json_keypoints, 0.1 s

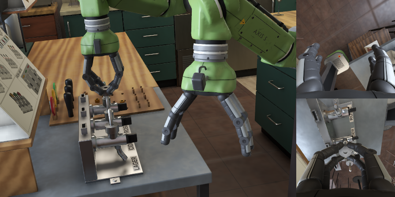R 586 45 184, -1 0 -100, -99 17 1, 7, tips 19 -12 146, 18 11 146, -18 10 146, -18 -12 146. L 422 360 168, 11 16 -98, 84 -54 0, 126, tips 18 74 147, 18 -74 147, -18 -74 147, -18 74 147. Base. Camera 607 924 501, -13 -92 -38, -98 17 -7
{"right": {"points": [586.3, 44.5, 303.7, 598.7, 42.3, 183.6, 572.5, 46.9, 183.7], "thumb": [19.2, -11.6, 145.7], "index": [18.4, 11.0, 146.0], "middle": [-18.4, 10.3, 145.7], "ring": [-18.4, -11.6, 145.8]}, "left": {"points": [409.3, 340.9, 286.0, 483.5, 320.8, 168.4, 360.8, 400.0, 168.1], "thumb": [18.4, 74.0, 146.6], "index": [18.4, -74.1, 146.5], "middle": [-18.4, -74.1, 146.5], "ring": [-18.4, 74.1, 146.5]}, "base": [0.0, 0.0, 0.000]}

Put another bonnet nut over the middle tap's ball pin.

{"right": {"points": [585.7, 45.2, 288.8, 596.0, 43.2, 168.8, 575.8, 46.7, 168.7], "thumb": [18.7, -2.7, 142.0], "index": [19.4, -2.0, 141.0], "middle": [-17.4, -0.7, 141.7], "ring": [-17.4, 1.4, 140.8]}, "base": [0.1, 0.1, 0.000]}
